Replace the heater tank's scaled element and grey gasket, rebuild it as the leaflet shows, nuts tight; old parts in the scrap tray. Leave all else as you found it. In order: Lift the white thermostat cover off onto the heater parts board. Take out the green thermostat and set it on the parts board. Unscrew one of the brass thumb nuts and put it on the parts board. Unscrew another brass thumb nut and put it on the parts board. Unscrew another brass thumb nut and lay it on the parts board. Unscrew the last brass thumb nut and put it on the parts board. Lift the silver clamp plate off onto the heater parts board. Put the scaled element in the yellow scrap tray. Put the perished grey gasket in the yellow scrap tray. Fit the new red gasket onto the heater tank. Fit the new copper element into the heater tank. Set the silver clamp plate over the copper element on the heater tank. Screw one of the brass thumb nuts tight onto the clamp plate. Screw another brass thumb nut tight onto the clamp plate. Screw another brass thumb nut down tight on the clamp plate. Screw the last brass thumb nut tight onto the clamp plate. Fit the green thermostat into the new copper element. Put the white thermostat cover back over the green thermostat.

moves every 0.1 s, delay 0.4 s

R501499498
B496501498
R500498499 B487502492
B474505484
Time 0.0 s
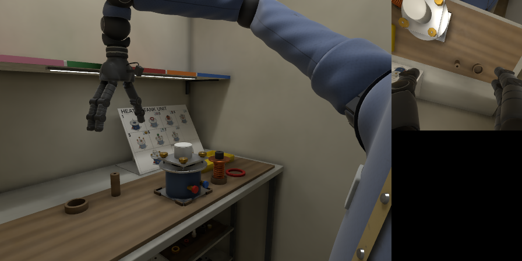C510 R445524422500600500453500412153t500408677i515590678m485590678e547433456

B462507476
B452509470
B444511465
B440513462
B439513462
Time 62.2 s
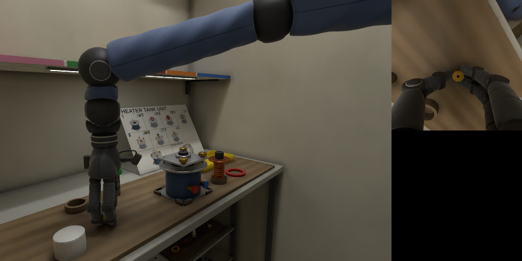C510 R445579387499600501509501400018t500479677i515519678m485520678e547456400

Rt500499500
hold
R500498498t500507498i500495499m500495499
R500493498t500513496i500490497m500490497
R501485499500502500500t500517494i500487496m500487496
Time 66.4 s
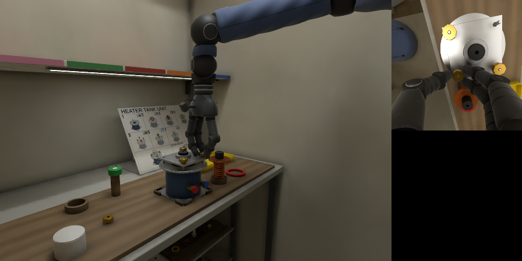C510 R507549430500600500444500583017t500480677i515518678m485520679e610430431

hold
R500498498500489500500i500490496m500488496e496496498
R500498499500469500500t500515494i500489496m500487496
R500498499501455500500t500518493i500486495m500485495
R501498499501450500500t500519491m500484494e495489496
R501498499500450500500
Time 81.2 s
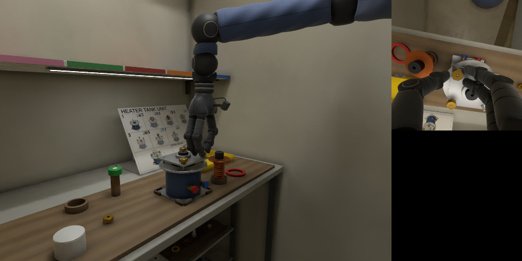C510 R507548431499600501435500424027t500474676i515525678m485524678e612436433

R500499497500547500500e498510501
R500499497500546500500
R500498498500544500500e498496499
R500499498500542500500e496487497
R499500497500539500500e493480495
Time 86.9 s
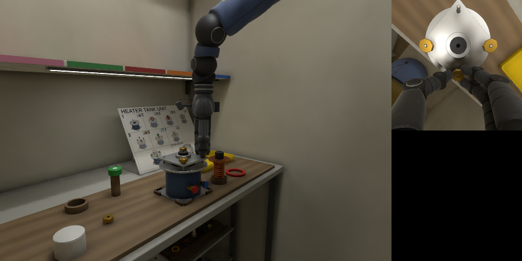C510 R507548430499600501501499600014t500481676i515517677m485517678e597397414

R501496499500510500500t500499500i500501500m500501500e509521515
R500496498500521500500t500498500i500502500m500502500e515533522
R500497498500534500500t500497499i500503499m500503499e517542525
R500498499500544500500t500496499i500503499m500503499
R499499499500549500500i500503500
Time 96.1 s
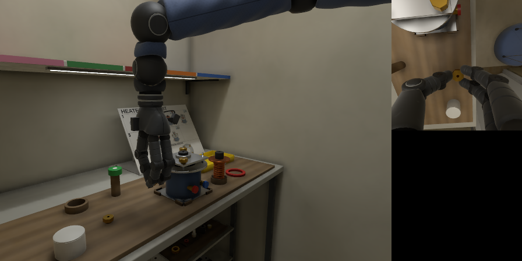C510 R473558389499600500556501417013t500481676i515516677m485516678e572433416

R500520498501508501500e498519500
R500512498t500515494i500488495m500489496e499512500
R500505498500500500500e499506500
hold
hold
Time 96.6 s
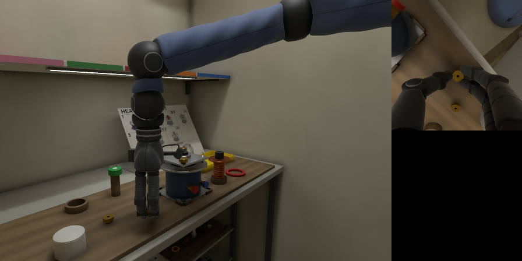C510 R472577388499600501502501400013t500481676i515516677m485516678e569451416

hold
Rt500511496i500491497m500491497
Rt500504499i500497499m500497499
Rt500499500i500501500m500501500
Rt500498500i500502500m500502500
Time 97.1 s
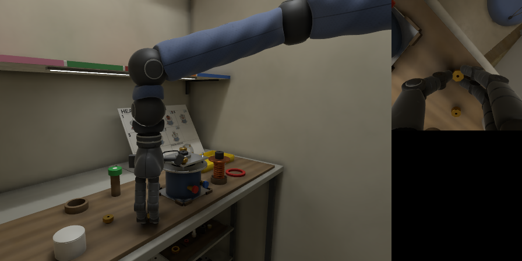C510 R472579388499600501501501400013t500481676i515516677m485516678e568454416

Rt500497500i500503500m500503500
Rt500496500i500504500m500504500
Ri500504500
Rt500499500i500504500m500504500
Rm500503500
Rt500499500i500502500m500503500
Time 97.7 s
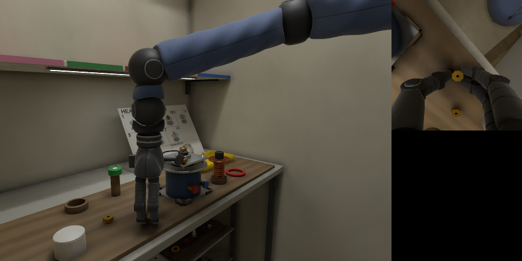C510 R472579388499600501502501400019t500478676i515519678m485519678e568454416

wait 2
R500498499
R500493499
R500486498500503500500
R501475498500514500500e502482500
R501466499500526500500e502474499
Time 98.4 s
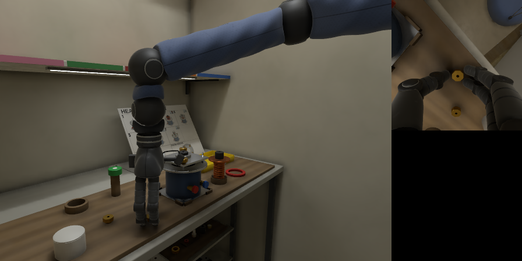C510 R472579388499600501502501400028t500474676i515524678m485524678e568454416

R501457501500535500500e502466497
R503455501500539499500e505464497
R504453504500540500500e506462496
R506454507500541500500e509461496
R510456512500541499500e513467499
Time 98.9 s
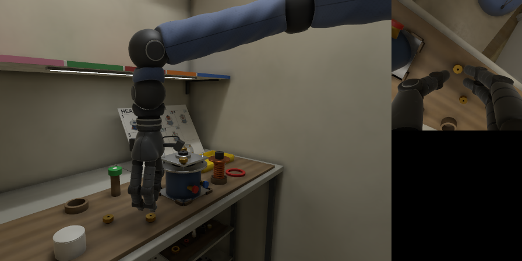C510 R472567388499600501474501403028t500474676i515524678m485525678e570446417

R515461518499541499500e518471502
R521475526499540500500e523480507
R526488532500541500500e528497514
R528497535500541499500e528509517
R527503533499539499500e525506514
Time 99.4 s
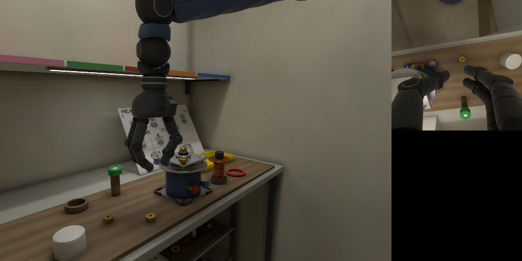C510 R476543393499600501414500448028t500474676i515524678m485525678e575425415

R521511526500534500500e518502509
R514517516501526500500e511508507
R507517506500515500500e502514505
R502514501500505500500
R500509500
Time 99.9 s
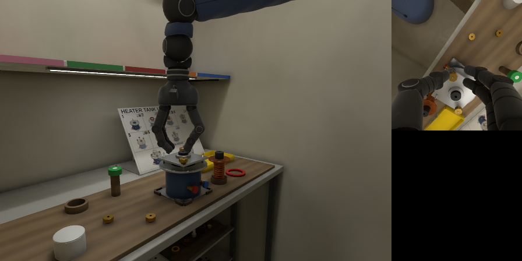C510 R490540411500600500402500521028t500474676i515524678m485525678e591421422

R500506499
hold
hold
hold
Rt500504500i500496500m500495500
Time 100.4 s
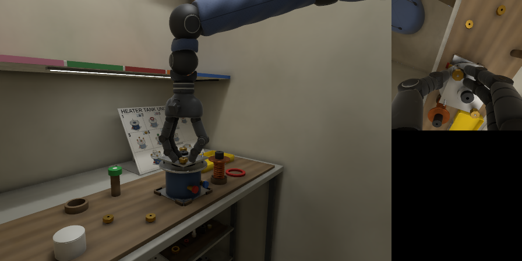C510 R492548414500600501408500539028t500474676i515524678m485525678e594425424

hold
Rt500504500i500496500m500495500
Rt500504500i500496500m500495500
Rt500504500i500496500m500495500
Rt500504500i500496500m500499499
Rt500499500i500496500m500500499
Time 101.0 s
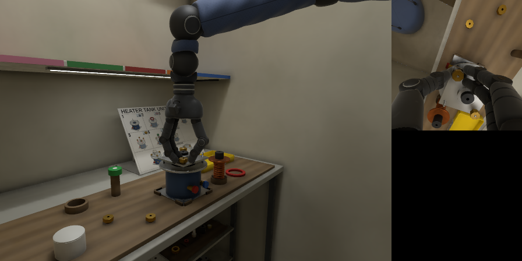C510 R492549414500600501408500539023t500477676i515522678m485522678e593425425

Rt500501500i500501500m500498499
Rt500508497i500496498m500492498
Rt500514495i500492497m500488497
R500499499500489500500t500514494i500490496m500488496
R500498499500469500500m500488496e496493496
R500498499501455500500t500515494i500490497m500487496
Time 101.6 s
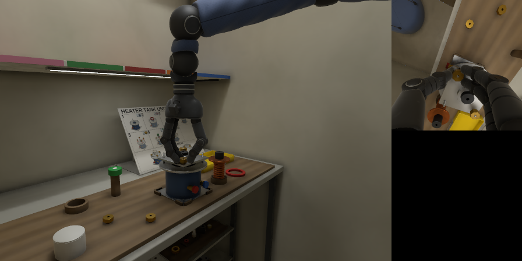C510 R492549414500600501408500539017t500479677i515518678m485519678e593425425

R500498499501450500500t500516493i500488495m500487495e494486493
R500498498500449500500t500519492i500485494m500487495
R500498498500450500500e494486493
R500498499500450500500i500487495
R500498498500449500500
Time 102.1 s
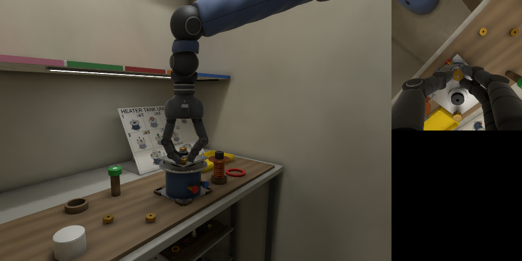C510 R493549414500600501400500491014t500481676i515518678m485516678e593422423

R500498498501449500500e492486490
R500498498501450500500
R500498498500449500500e491485489
R500498498500449500500
R500498498500449500500
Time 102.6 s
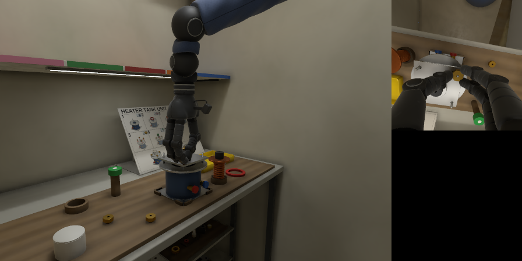C510 R492549415499600501449500414013t500481676i515516677m485516678e591413419

R500498498500450500500e488486487
R500498498501449500500
R500498498501449500500
R500498498500449500500e486486484
R500498498500450500500
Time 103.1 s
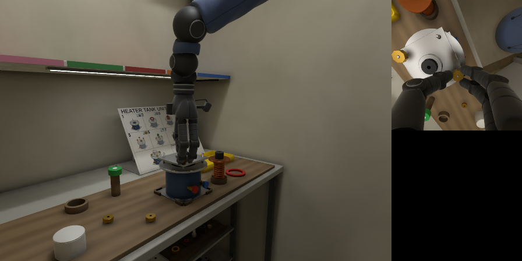C510 R492549415499600500541501409013t500481676i515516677m485516678e587404413

R500498498501452500500e492496493
R501498498500452500500e497503500
R501498498500451500500e498504501
R501498498500452500500e497504500
R501498498501453500500e497504501
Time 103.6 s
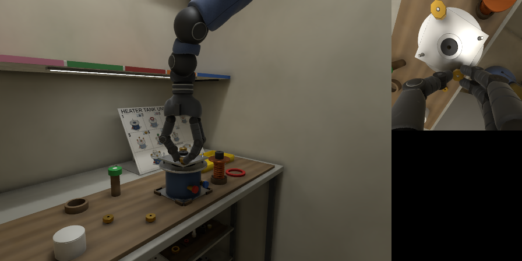C510 R491549415499600500598501480013t500481676i515516677m485516678e581394405

R501498498501452500500e497504501
R501498498500452500500e497504501
R501498498500451500500e497504500
R501498498500452500500e497504500
R501498498500453500500e497504501
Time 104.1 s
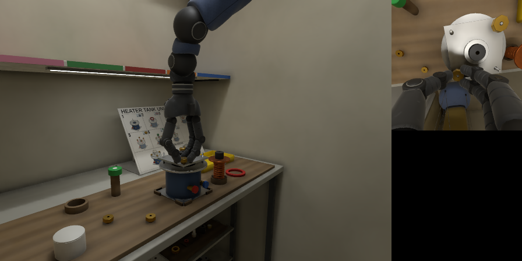C510 R491549414500600500576500565013t500481676i515516677m485516678e580394404

R501498498500463500500e497504501
R500498499500482500500
R500498499
Rt500517493i500488496m500488496
Rt500515494i500490496m500490496
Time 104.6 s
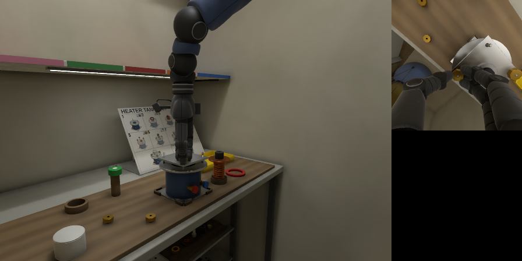C510 R492549414500600500496500600013t500481676i515516677m485516678e580394404

Rt500508497i500495498m500495498e499506503
R501498499t500501500i500499500m500499500e501508506
R501497499501505500500t500499500i500501500m500501500e506515513
R501496498501514500500t500497500i500503500m500502500e510522519
R500496499500527500500t500497499i500504499m500503499
R500497498500540500500t500496500i500505500m500506500
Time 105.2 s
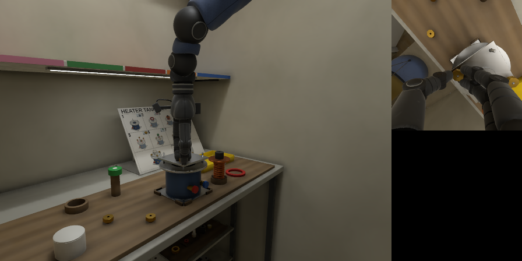C510 R492549414500600500488500599014t500481676i515517677m485517678e580394404

R499499498500548500500i500505500m500505500
R499499498500551500500
R499499499500551500500
R499499499500550500500e504520511
R499499499500550500500
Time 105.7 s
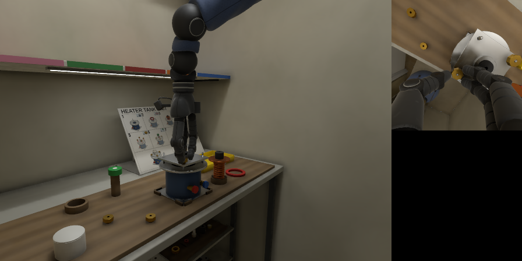C510 R492548414500600500535500594023t500476676i515522677m485522678e586402412

R499498499500550500500
R500499499500550500500e504519509
R501499499500550500500
R500499499500550500500
R500499499500549500500e502518507
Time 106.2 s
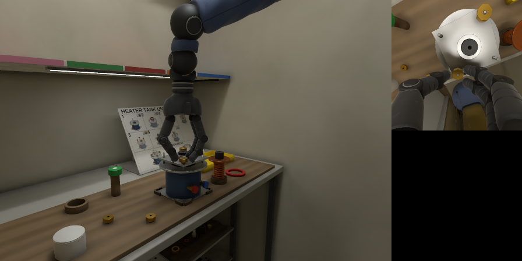C510 R491548414499600500597501525027t500475677i515524678m485524678e590412418

R500499500500550500500
R500498499500550500500
R501499499500550499500e502516505
R501499499500549500500
R501499498500548500500
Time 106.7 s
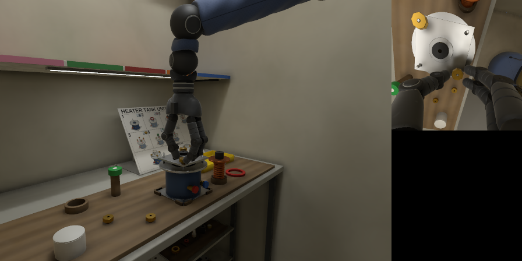C510 R492548415499600500577501437027t500475677i515524678m485524678e593421423

R501498498500548500500e501514504
R501499498500547500500
R501498499500547500500
R500499498500549500500e498514502
R501499498500549499500
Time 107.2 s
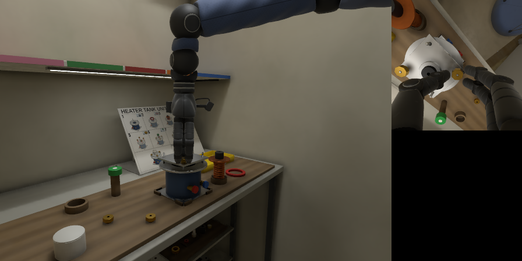C510 R492548415499600501495501400027t500475677i515524678m485524678e595430426

R501498498500547500500
R501499498500547500500e501513503
R501499498500549500500
R500498497500548500500e498511501
R500501497500543500500e498499499
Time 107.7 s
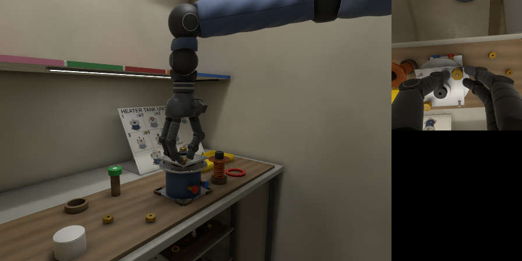C510 R492548415500600501419501442027t500475677i515524678m485524678e596436428

R499501498500538500500e495483495
R500500498500525500500e495483495
R501499498500510500500
hold
hold
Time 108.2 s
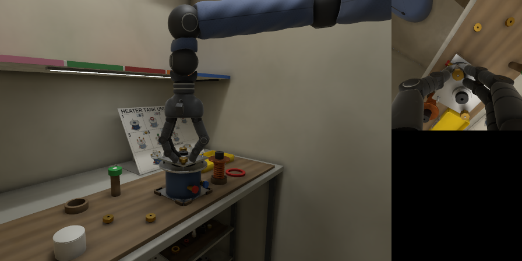C510 R492548414500600501403500524027t500475677i515524678m485524678e596439429

Rt500502500m500498500
Rt500505500i500496501m500495500
Rm500495500
Rt500505500i500496500m500495500
Rt500499500i500494500m500499500
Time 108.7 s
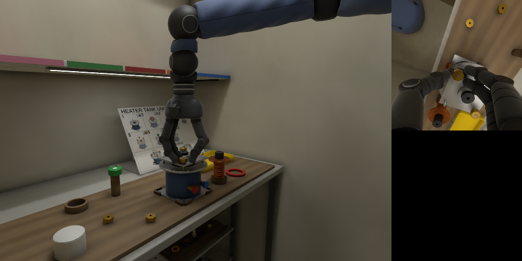C510 R493549414500600501408500539027t500475677i515524678m485524678e595435427

Rt500499500i500494500
Rt500501499i500499499m500498499
Rt500507498i500498498m500495498
Rt500511497i500496498m500492498
R500498499500486500500t500510497i500495498
R500498500500466501500i500494498m500493498e499493498
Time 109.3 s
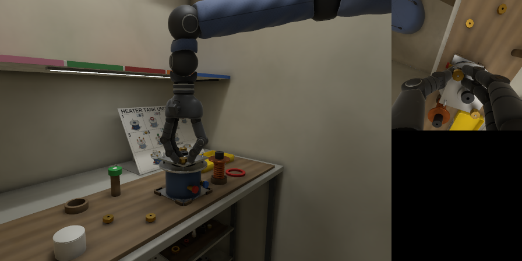C510 R493549414500600501408500539020t500478677i515519679m485520679e595435427

R499498500500455501500m500493497
R499498500500452500500t500510496i500493498m500492497e497488496
R499498500500452500500t500511496i500492498m500491497
R499498499500451500500t500512495
R499498499500451500500e496488495
R499498499500450500500
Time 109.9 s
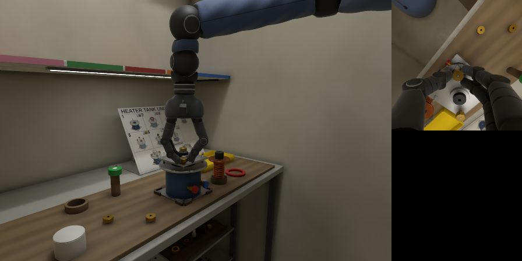C510 R493549414500600501400500498017t500480677i515519678m485519678e595432427

R499498499501450500500e493486493
R499498498501449501500
R499498498500450500500e494487493
R499498498500450500500
R499498498500450500500e492487492
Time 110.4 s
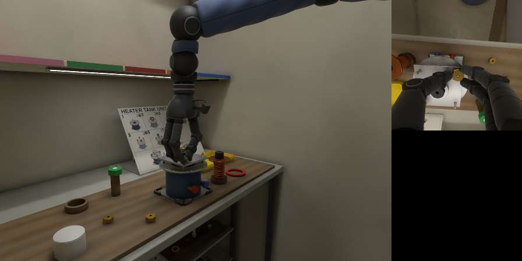C510 R492549415500600500441500419016t500480676i515518678m485518678e593424424

R499498497500451500500
R499498497501451500500e491485490
R500498497500450500500
R500498497500450500500e491485489
R500498497500450500500
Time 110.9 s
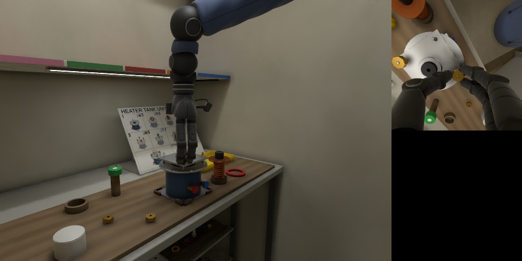C510 R492549415500600500532500405016t500480676i515518678m485518678e591416420

R501498497500448500500
R501498497500448500500e490484487
R501498497500447500500
R501498497500447500500
R502498497500448501500e490485485
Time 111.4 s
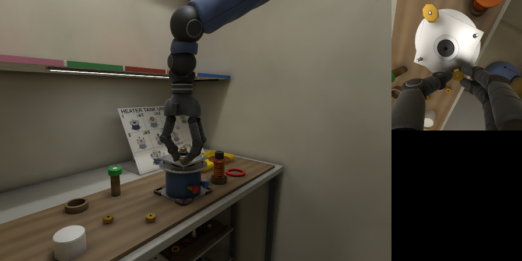C510 R491549415500600500595500470016t500480676i515518678m485518678e586406414

R502498498500450501500
R502498498500452500500e494496494
R502498498500452500500e498503501
R502498499500453500500e499504502
R502498499500456500500e499504502
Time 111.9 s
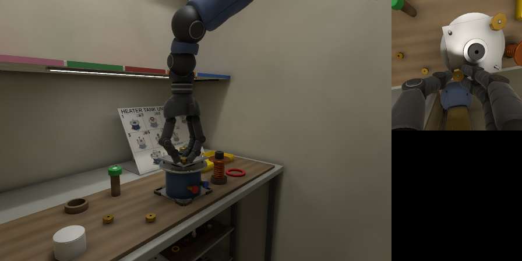C510 R491549414500600500577500563016t500480676i515518678m485518678e581396406

R502498499500472500500
hold
hold
hold
Rt500506498i500496498m500496498e500508505
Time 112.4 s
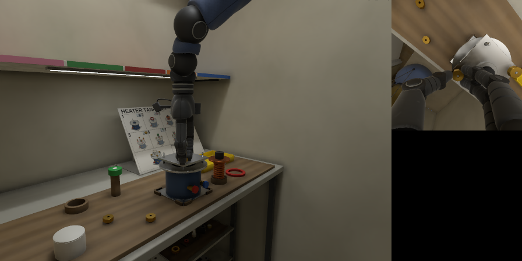C510 R492549414500600500499500600016t500480676i515518678m485518678e580394404

R501497499500502500500t500501500i500499500m500499500e503513510
R500497499500510500500t500498500i500501500m500501500e509520517
R500496499501521500500t500497500i500502500m500503500e509524519
R500496499500535500500t500496500i500504500m500504500e507522516
R499498499500547500500m500504500
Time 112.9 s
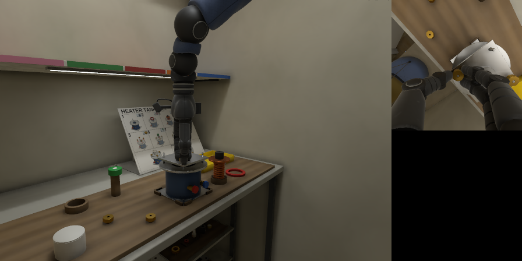C510 R492548414500600500490500600016t500480676i515519678m485518678e581394404

R499499498500551500500i500503500m500503500
R499499498500550500500
R499499499500550500500
R500499500500549499500e502519509
R500499500500550500500
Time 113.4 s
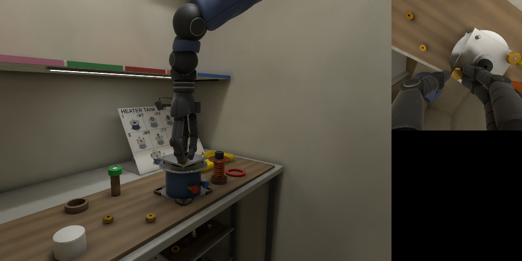C510 R492547414499600500539500592025t500476677i515522678m485523679e586403413

R499499499500550500500
R500499499500549500500e502518508
R500499499500550500500
R500498499500549500500
R501499499500550499500e501518506
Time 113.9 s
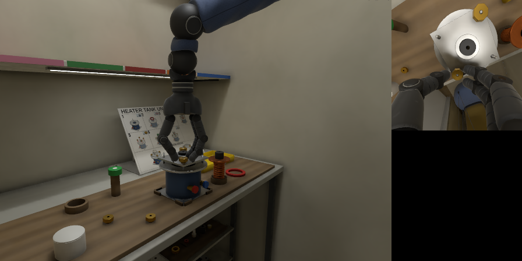C510 R492548414500600500598500522027t500475677i515524678m485524678e590413419

R500498499500550499500
R500499499500550500500
R501499499500550500500e503516506
R502499499500550500500
R501498498500549500500
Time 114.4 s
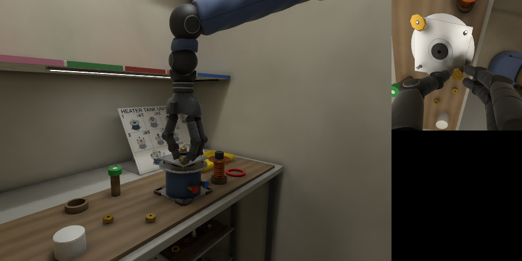C510 R492548415500600500575500434027t500475677i515524678m485524678e593422423

R501499498500548500500e501515504
R500499498500548500500
R500498498500547500500
R501499498500547499500e501514503
R501499498500548500500
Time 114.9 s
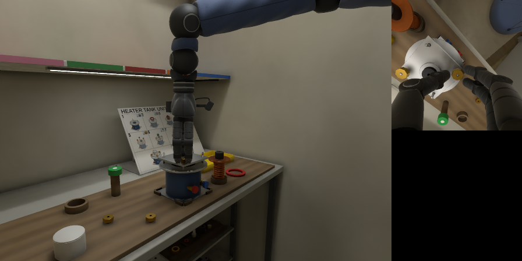C510 R492548415499600500491500400027t500475677i515524678m485524678e595430427

R501499498500548500500e499513502
R501499498500547500500
R500498497500547500500
R501499497500546500500e498504500
R500501498500540500500e496486496
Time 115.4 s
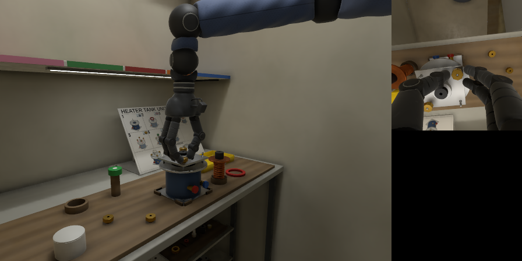C510 R492548415499600501416500446027t500475677i515524678m485524678e596437428

R499500498500529500500e496481495
R500500498500515500500
hold
R501499499
hold
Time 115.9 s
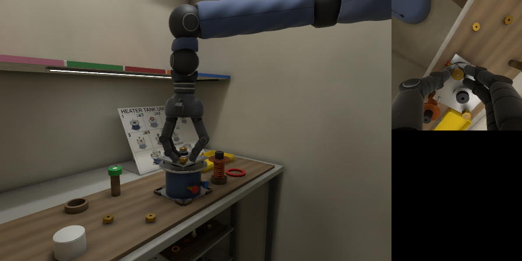C510 R493548414500600501404499527027t500475677i515524678m485524678e596437428

Rt500506500i500494500m500494500
hold
Rm500494500
Ri500494500m500494500
Rt500500499i500498500m500498500
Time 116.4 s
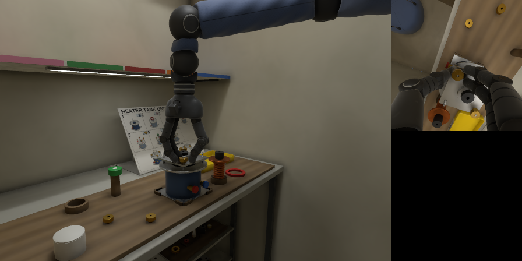C510 R493549414500600501408499539027t500475677i515524678m485524678e596435428

Rt500505498i500496498m500496498
Rt500510496i500494497m500494497
Rt500514495i500491496m500491496
R500498499500491500500e499497499
R500498499500472500500
R500498499500457500500e496489496
R500498500500452500500
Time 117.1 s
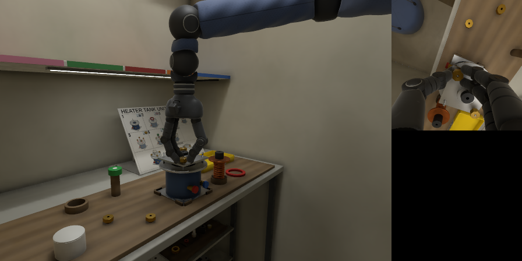C510 R493549414500600501408499539015t500480676i515517678m485517678e596435428

R499498499500452500500
R499498499501452500500e494489495
R499498499501451500500
R499498499500450500500e494487494
R499498499500450500500
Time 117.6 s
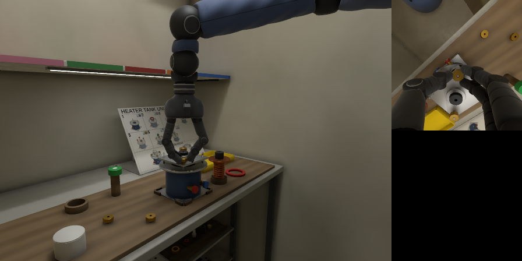C510 R493549415500600500401500485014t500481676i515517678m485517678e595430426

R499498498501451500500
R499498498501451500500e494486493
R499498498500449500500
R499498498500449500500e493486492
R499498498500450500500
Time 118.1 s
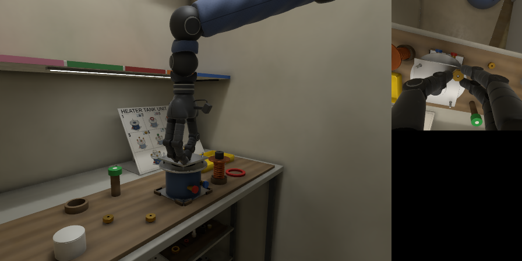C510 R492549415500600500453500412013t500481676i515517678m485517678e593422424

R500498497500450500500e493486491
R500498497500450500500
R500498497500450500500
R500498497500451500500e492485489
R501498497500451500500
